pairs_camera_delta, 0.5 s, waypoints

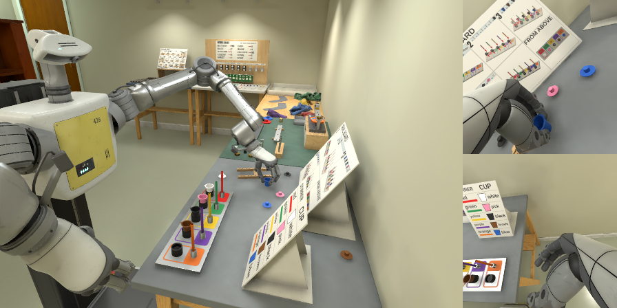R -215 182 467, -11 38 92, 76 63 -17, 47, tips 13 19 135, 26 83 135, 7 83 136, -11 44 71. L 151 112 1120, 10 90 43, -89 -12 45, 18, tips 16 -33 133, 25 -67 135, 6 -69 135, -11 -43 69. Base. Camera 579, 1 -92 -40

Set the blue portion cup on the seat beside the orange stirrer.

R: position x=+0 y=+0 z=+0 grip=+1 thumb thumb_x=+0 thumb_y=+0 thumb_z=+0 index index_x=+0 index_y=+0 index_z=+0 middle middle_x=+0 middle_y=+0 middle_z=+0 ring ring_x=+0 ring_y=+0 ring_z=+0 | L: position x=-30 y=-35 z=-56 rotation rx=+0.3 ry=-12.5 rz=-5.4 grip=-15 thumb thumb_x=-1 thumb_y=-4 thumb_z=-1 index index_x=+0 index_y=+2 index_z=-1 middle middle_x=+0 middle_y=+4 middle_z=-1 ring ring_x=+0 ring_y=-1 ring_z=-6 | base forward=+0 left=+0 turn_left=+0.0
